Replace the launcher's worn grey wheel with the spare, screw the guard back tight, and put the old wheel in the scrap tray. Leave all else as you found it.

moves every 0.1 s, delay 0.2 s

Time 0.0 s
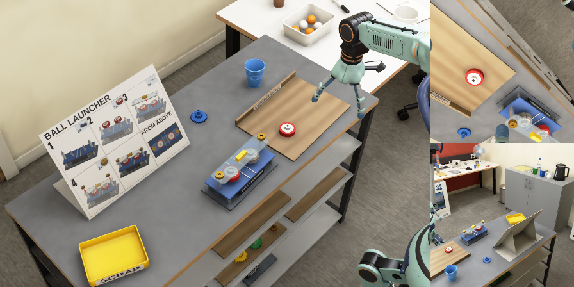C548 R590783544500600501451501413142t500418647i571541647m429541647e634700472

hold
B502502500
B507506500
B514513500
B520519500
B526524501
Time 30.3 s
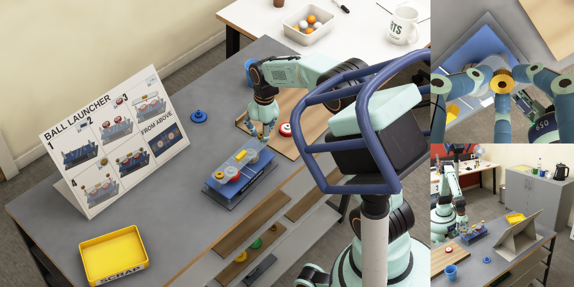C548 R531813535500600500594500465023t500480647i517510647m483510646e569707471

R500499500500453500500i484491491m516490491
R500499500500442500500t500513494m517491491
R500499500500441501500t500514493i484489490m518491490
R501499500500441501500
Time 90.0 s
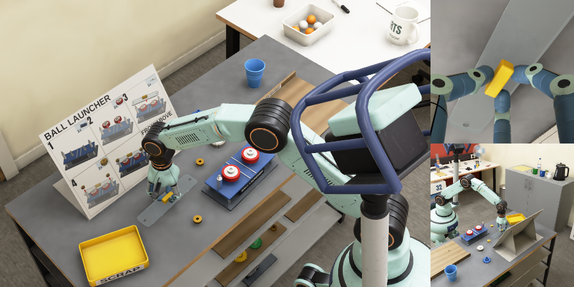C548 R457838497500600500424500565021t500481647i516509646m484510646e528735470

R500498500t500516492i490490493m509490494
R500488500t500517492i494490495m505490496
R502476501i495489496
R507463503t500516492m504489496
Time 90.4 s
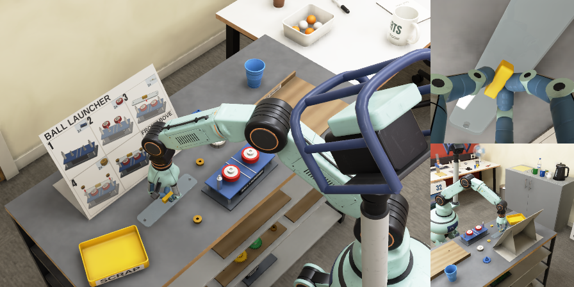C548 R457837497500600500424500565009t500483646i507508642m493508642e529734469

R514455505
R525456508i496488495m504488496
R534462512t500515493i490491492m510491493
R540471515
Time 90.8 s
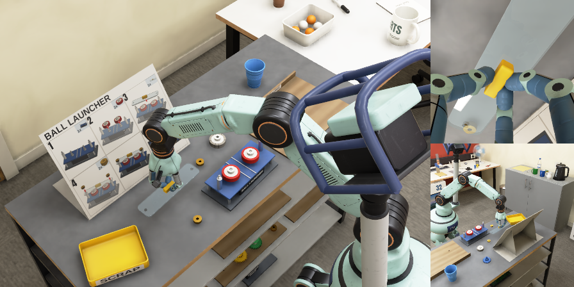C548 R462821499500600500424500565009t500483646i507508643m493508643e538724468

R545478516t500514493i491491493m509492493
R549484517i493492494m507492494
R549489518t500513494
R549493518m506492495
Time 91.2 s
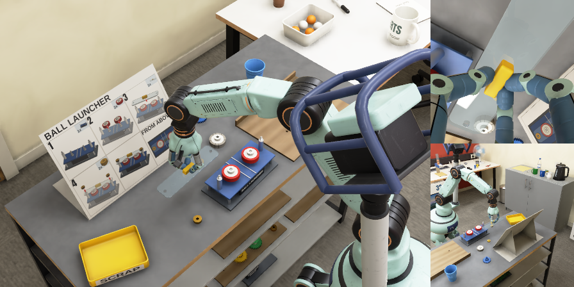C548 R477810504499600500424500565009t500483646i506508643m493508643e548715467

R550496518500501499500m507492494
R545499516t500514493
R541501514
R531504511
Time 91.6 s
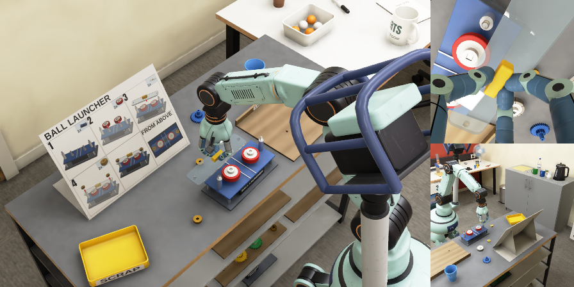C548 R498807512499600500424500565009t500483646i506508643m493508643e561708465

R521506508i492491494m508491494
R510504504
hold
hold
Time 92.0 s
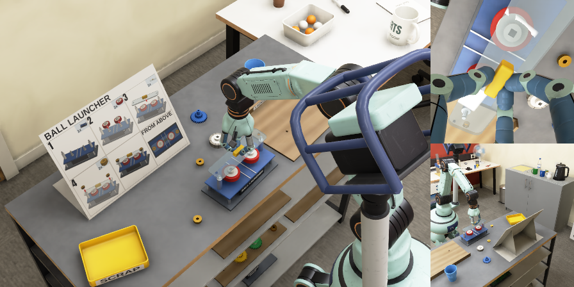C548 R512808517500600500425500566009t500483646i506508643m493508642e567705464

R500500500
hold
R501502499
R501504499
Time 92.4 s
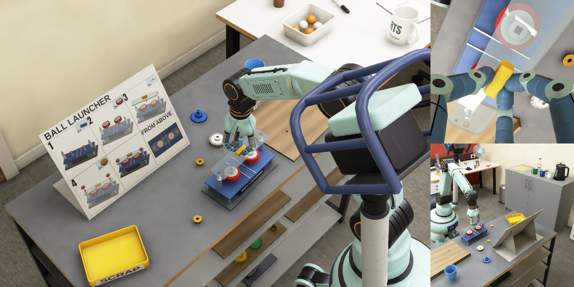C548 R513809518500600500425500566009t500483646i506508643m493508642e567705464

R500505499
R500506500
R500506500
R500505500
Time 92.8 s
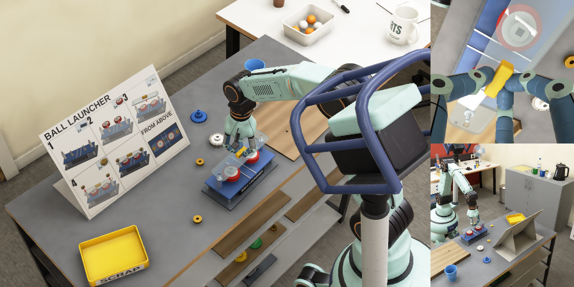C548 R513811517500600500425500566009t500483646i506508643m493508642e567705465

R500505500
R500505500
R500505500
R500505500
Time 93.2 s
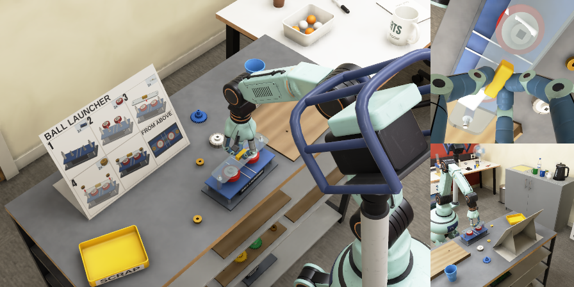C548 R513813517500600500425500566009t500483646i506508643m493508642e566706465

hold
hold
R500500500t500515493i491491493
hold
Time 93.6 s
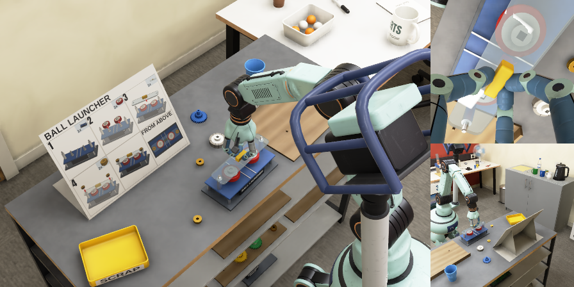C548 R513814517500600500425500566009t500483646i506508643m493508642e565706466

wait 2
R500501500t500513494i492492494m507492495
R500502500500501500500t500505498i497497498m503497498
Rt500499500i501500500m499500500
Rt500497500i502501500m498501500
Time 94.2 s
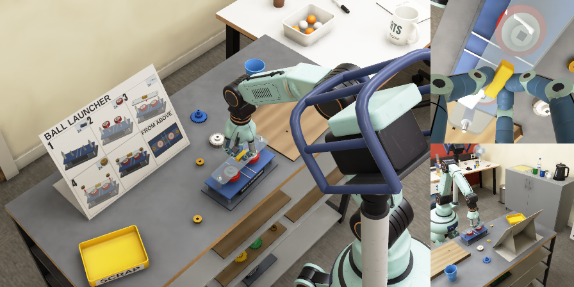C548 R513814517500600500425500566009t500483646i506508643m493508642e565706466

Rt500495500i504502500m496502500
Rt500489500i514506502m487505502
Rt500488500i516506503m485505503
Rt500489500i513504503m488504503
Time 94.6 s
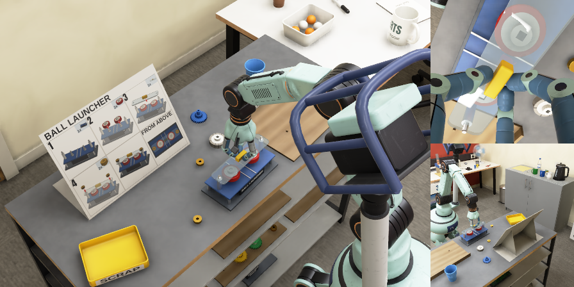C548 R513815517500600500425500566016t500479646i509510643m490510643e565706466

Rt500493500i509502502m493502502
Rt500499501m495501502
R500496500t500503500i498498500m501498500
R499485500t500510497i488493496m510493496
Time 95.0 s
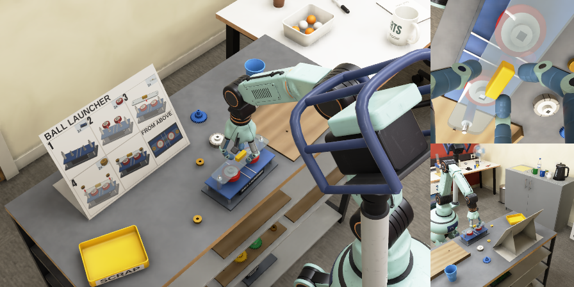C548 R513815517500600500425500566042t500466646i524514646m478514645e565706466

R493476504500499501500t500516494i481489491m518489491
R477480511500496501500t500500501i504502502m495503502
R462491518500491500500
R453503522500487499500
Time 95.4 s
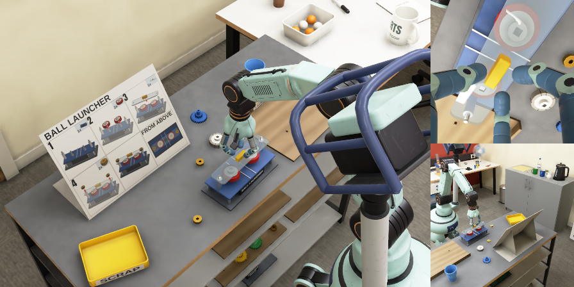C548 R512809518500600500425500566021t500477643i514508642m486508642e566705465

R454514522500484500500
R459525519500482501500
R466534516500482501500i501501500
R476540511501482501500
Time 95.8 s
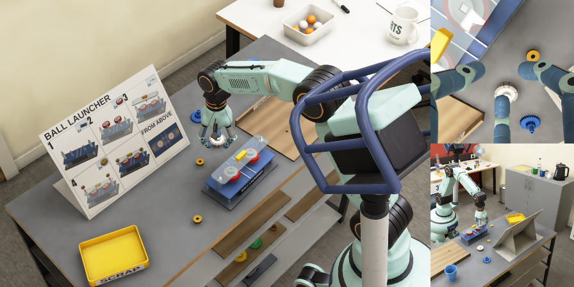C548 R492810527501600499413501549041t500471646i524514647m475514647e551718476

R486541507501483501500
R493535503501487501500
R497526501500491501500
R499514500
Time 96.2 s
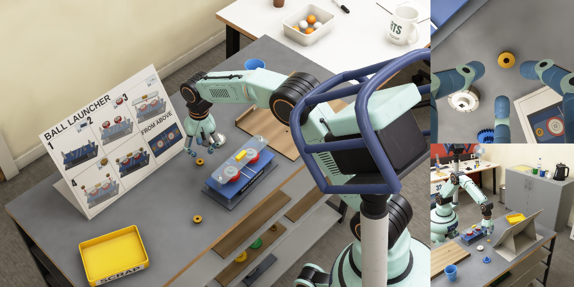C548 R483825531501600499404501527042t500471646i525515647m475514647e543726481

hold
hold
R500508500501500500500
R500516500
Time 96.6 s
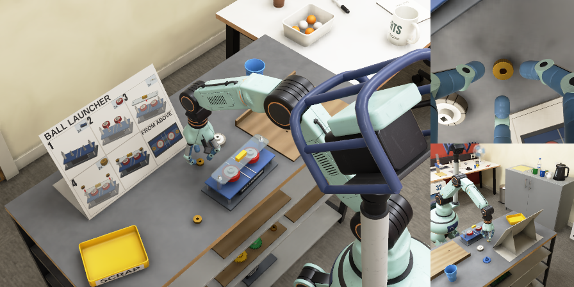C548 R482832531500600499402500520042t500471646i525515647m475514647e541729483

R500517500
R500513500t500506500i494496500m506497500
R500507500t500512500i490494500m510494500
Rt500502500i497498499m503498499
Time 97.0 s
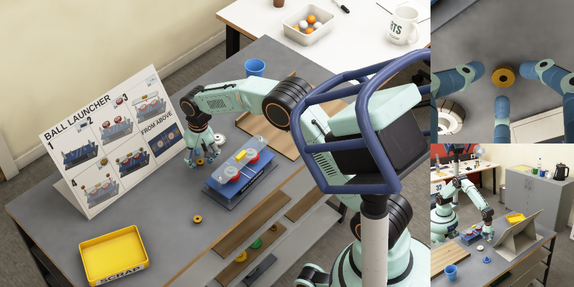C548 R482838531500600500402500520041t500471646i525515647m475514647e540732484

Rt500507497i490494495m510494495
Rt500502500i497498499m503498499
Rt500509497i490494496m510495496
Rt500513495i484491492m516491492
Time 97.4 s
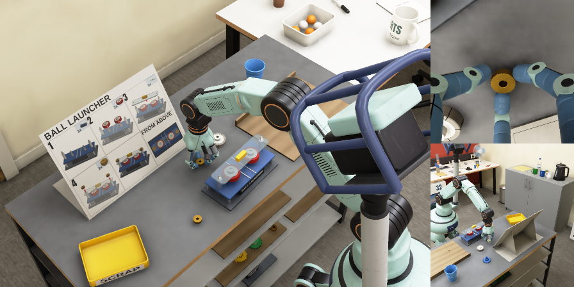C548 R482839531500600500402500520023t500480645i517509645m483509645e539732484

R500499500t500516493i480489489m520489489
R501490500t500515493
R501478500500499500500
R503469500500494500500
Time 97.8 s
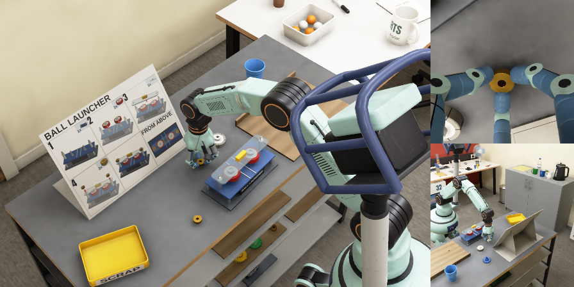C548 R482838531500600500402500520020t500481646i516509646m484509645e540732484

R506464500500487500500
R511463501500476500500
R515465501500466500500
R521468502500461500500
